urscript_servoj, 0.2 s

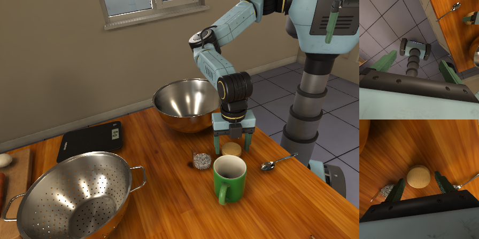R joints 65 36 -70 76 -110 90 14, 533 -253 29, 0 0 -100, -38 92 0, 77. L joints 109 16 -82 101 110 -99 87, 360 9 308, 0 0 -100, 0 -100 0, 110. Torso joints 355. Camera 1035 -167 511, -73 -36 -58, -37 92 -11
servoj([1.1397, 0.6301, -1.2150, 1.3216, -1.9270, 1.5669, 0.2367]) # right
rq_move(77) # right
servoj([1.9000, 0.2807, -1.4378, 1.7577, 1.9275, -1.7239, 1.5270]) # left
rq_move(0) # left
set_torso([0.355])

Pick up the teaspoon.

servoj([1.1451, 0.6322, -1.2127, 1.3270, -1.9236, 1.5748, 0.2391]) # right
rq_move(93) # right
